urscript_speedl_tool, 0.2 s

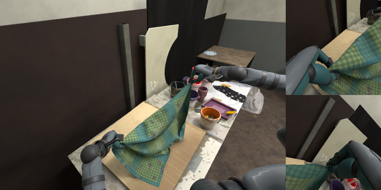R 243 371 637, -30 86 41, -37 -50 79, 0, tips 15 42 124, 24 47 125, 5 48 125, -10 43 56, -22 42 51. L -115 570 400, 43 88 21, 30 9 -95, 0, tips 15 -36 125, 23 -48 125, 8 -49 127, -10 -43 56, -22 -42 51. Camera 803, -2 58 81, 100 3 0

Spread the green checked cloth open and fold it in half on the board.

speedl(in_tool([-0.001, 0.006, -0.003, 0.00, 0.00, 0.00]), a=5) # right
rq_move(255) # right
set_thumb([0.000, 0.000, 0.000]) # right
set_index([0.000, 0.000, 0.000]) # right
set_middle([0.000, 0.000, 0.000]) # right
set_ring([0.000, 0.000, 0.000]) # right
set_little([0.000, 0.000, 0.000]) # right
speedl(in_tool([0.001, -0.002, 0.000, 0.03, 0.00, 0.01]), a=5) # left
rq_move(255) # left
set_thumb([0.000, 0.000, 0.000]) # left
set_index([0.000, 0.000, 0.000]) # left
set_middle([0.000, 0.000, 0.000]) # left
set_ring([0.000, 0.000, 0.000]) # left
set_little([0.000, 0.000, 0.000]) # left
